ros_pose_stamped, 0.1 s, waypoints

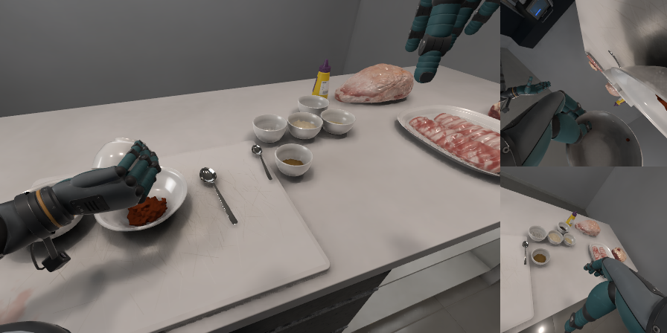R 442 -3 369, 0 0 -100, 100 0 0, 96, tips 15 -12 123, 21 106 124, 4 106 125, -13 107 122, -28 104 102. L 343 354 173, 97 25 4, -25 97 2, 0, tips 18 -41 123, 20 -54 126, 4 -49 122, -11 -44 120, -28 -50 109. Camera 129 41 431, 69 34 -64, 45 -90 0
right_pose: {position: {x: 0.4417, y: -0.0030, z: 0.3689}, orientation: {x: -0.708, y: -0.707, z: 0.001, w: 0.000}}
right_gripper: {position: 0.0960}
right_thumb: {thumb_x: 0.0149, thumb_y: -0.0119, thumb_z: 0.1231}
right_index: {index_x: 0.0211, index_y: 0.1056, index_z: 0.1242}
right_middle: {middle_x: 0.0039, middle_y: 0.1062, middle_z: 0.1253}
right_ring: {ring_x: -0.0126, ring_y: 0.1067, ring_z: 0.1216}
right_little: {little_x: -0.0282, little_y: 0.1043, little_z: 0.1022}
left_pose: {position: {x: 0.3434, y: 0.3536, z: 0.1726}, orientation: {x: -0.080, y: 0.687, z: 0.095, w: 0.716}}
left_gripper: {position: 0.0000}
left_thumb: {thumb_x: 0.0181, thumb_y: -0.0414, thumb_z: 0.1231}
left_index: {index_x: 0.0202, index_y: -0.0542, index_z: 0.1259}
left_middle: {middle_x: 0.0035, middle_y: -0.0488, middle_z: 0.1221}
left_ring: {ring_x: -0.0114, ring_y: -0.0444, ring_z: 0.1198}
left_little: {little_x: -0.0280, little_y: -0.0503, little_z: 0.1093}

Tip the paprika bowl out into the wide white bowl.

right_pose: {position: {x: 0.4415, y: -0.0026, z: 0.3691}, orientation: {x: -0.708, y: -0.707, z: 0.000, w: 0.000}}
left_pose: {position: {x: 0.3394, y: 0.3535, z: 0.1786}, orientation: {x: -0.068, y: 0.666, z: 0.087, w: 0.738}}
left_thumb: {thumb_x: 0.0166, thumb_y: -0.0681, thumb_z: 0.1093}
left_index: {index_x: 0.0191, index_y: -0.0313, index_z: 0.1144}
left_middle: {middle_x: 0.0046, middle_y: -0.0421, middle_z: 0.1176}
left_ring: {ring_x: -0.0123, ring_y: -0.0458, ring_z: 0.1206}
left_little: {little_x: -0.0280, little_y: -0.0503, little_z: 0.1094}
